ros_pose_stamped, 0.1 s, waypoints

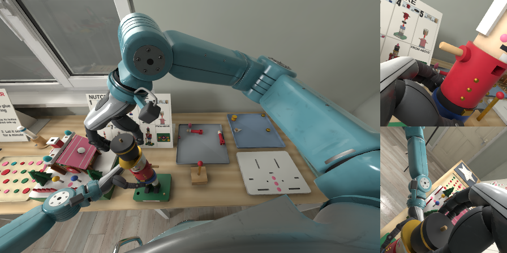R 327 88 367, -1 -1 -100, 15 99 -1, 64, tips 15 7 125, 24 86 126, 6 87 126. L 330 93 153, -26 -90 -35, -96 28 0, 48, tips 15 -15 125, 24 -78 125, 7 -78 125. Base. Head -16 48. Camera 111 -22 624, 64 -18 -74, -28 -96 0
right_pose: {position: {x: 0.3268, y: 0.0876, z: 0.3672}, orientation: {x: -0.073, y: -0.997, z: 0.005, w: 0.002}}
right_gripper: {position: 0.0642}
right_thumb: {thumb_x: 0.0148, thumb_y: 0.0073, thumb_z: 0.1245}
right_index: {index_x: 0.0237, index_y: 0.0863, index_z: 0.1258}
right_middle: {middle_x: 0.0062, middle_y: 0.0866, middle_z: 0.1256}
left_pose: {position: {x: 0.3298, y: 0.0933, z: 0.1531}, orientation: {x: 0.492, y: -0.657, z: 0.343, w: 0.457}}
left_gripper: {position: 0.0480}
left_thumb: {thumb_x: 0.0151, thumb_y: -0.0148, thumb_z: 0.1247}
left_index: {index_x: 0.0242, index_y: -0.0779, index_z: 0.1254}
left_middle: {middle_x: 0.0066, middle_y: -0.0778, middle_z: 0.1251}
base: {forward: 0.0000, left: 0.0000, turn_left: 0.000}
head: {pan: -0.279, tilt: 0.839}

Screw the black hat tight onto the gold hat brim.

right_pose: {position: {x: 0.3267, y: 0.0878, z: 0.3669}, orientation: {x: 0.253, y: -0.967, z: 0.002, w: 0.001}}
right_thumb: {thumb_x: 0.0149, thumb_y: 0.0067, thumb_z: 0.1245}
right_index: {index_x: 0.0243, index_y: 0.0862, index_z: 0.1257}
right_middle: {middle_x: 0.0062, middle_y: 0.0868, middle_z: 0.1256}
left_pose: {position: {x: 0.3300, y: 0.0941, z: 0.1535}, orientation: {x: 0.491, y: -0.657, z: 0.344, w: 0.458}}
left_gripper: {position: 0.0317}
left_thumb: {thumb_x: 0.0170, thumb_y: -0.0359, thumb_z: 0.1212}
left_index: {index_x: 0.0225, index_y: -0.0679, index_z: 0.1236}
left_middle: {middle_x: 0.0062, middle_y: -0.0667, middle_z: 0.1227}
base: {forward: -0.0002, left: -0.0007, turn_left: 0.000}
head: {pan: -0.267, tilt: 0.832}
